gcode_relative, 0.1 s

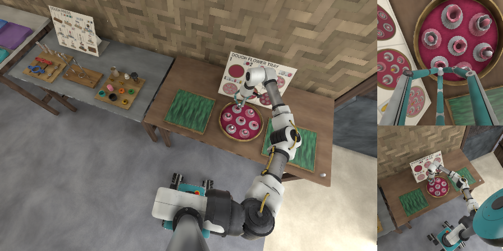R 694 -215 84, 0 0 -100, -56 83 0, 13, tips 0 -12 201, 12 7 201, -11 6 201. Base. Camera 57 4 1077, 38 8 -92, 20 -98 0

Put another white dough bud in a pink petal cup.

G91 G1 X0.4 Y-0.4 Z-7.7 A0.0 B0.0 C0.0 S0.0
